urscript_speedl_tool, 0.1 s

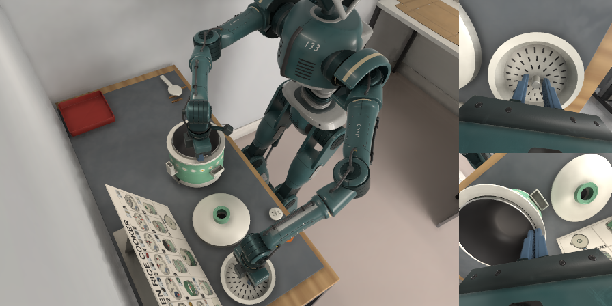R -53 868 646, 0 100 2, 27 3 -96, 3. L 103 1017 319, 0 100 -1, 51 0 -86, 28. Base. Camera 1046, 4 79 61, 100 -5 0

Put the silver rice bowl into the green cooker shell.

speedl(in_tool([-0.002, 0.003, 0.008, -0.04, 0.01, 0.00]), a=5) # right
rq_move(215) # right
speedl(in_tool([-0.001, -0.001, -0.007, 0.00, 0.00, 0.00]), a=5) # left
rq_move(254) # left
set_base([0.000, 0.000, 0.00])
